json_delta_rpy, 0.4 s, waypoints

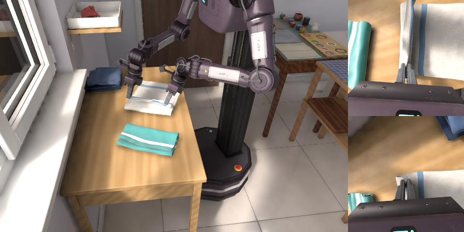R 518 -46 829, 30 -1 -96, -58 -79 -18, 4. L 359 70 827, 39 -8 -92, -57 -80 -18, 4. Base. Camera 707 1033 1577, -29 -72 -64, -93 37 0

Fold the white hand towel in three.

{"right": {"position": {"x": -13.7, "y": -18.2, "z": -16.0}, "rotation": {"roll": 3.2, "pitch": -2.0, "yaw": 0.0}, "grip": 0.06}, "left": {"position": {"x": -13.7, "y": -18.2, "z": -14.0}, "rotation": {"roll": 2.8, "pitch": -2.2, "yaw": -0.1}, "grip": 0.00}, "base": {"forward": -0.2, "left": -0.2, "turn_left": 0.0}}
